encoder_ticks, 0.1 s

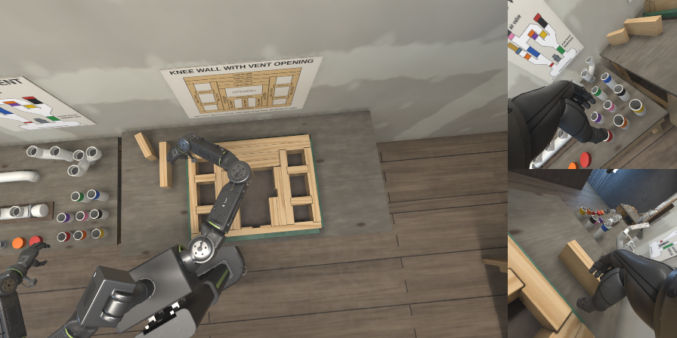R joints 85 60 -101 91 120 -54 -62, 508 -246 152, -1 -1 -100, 20 98 -1, 48, tips 12 9 104, 17 70 106, 3 70 105, -10 70 102, -23 72 92. L joints 111 107 -106 119 98 -61 -19, 383 421 249, 0 -1 -100, -88 48 0, 48, tips 13 -9 104, 18 -70 105, 3 -69 105, -10 -70 102, -23 -72 92. Torso joints 737. Base. Camera 54 -416 1460, 18 -9 -98, -49 -87 0
3020,2736,902,3086,3418,1435,1343,48,12,9,104,17,70,106,3,70,105,-10,70,102,-23,72,92,3311,3266,843,3398,3165,1351,1835,48,13,-9,104,18,-70,105,3,-69,105,-10,-70,102,-23,-72,92,737,0,0,2048

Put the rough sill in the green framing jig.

3035,2645,883,3084,3340,1531,1537,48,12,8,104,17,70,106,3,71,105,-10,70,102,-23,72,92,3311,3267,843,3398,3166,1351,1834,48,13,-9,104,17,-70,105,3,-70,105,-10,-71,102,-23,-71,92,737,0,0,2048
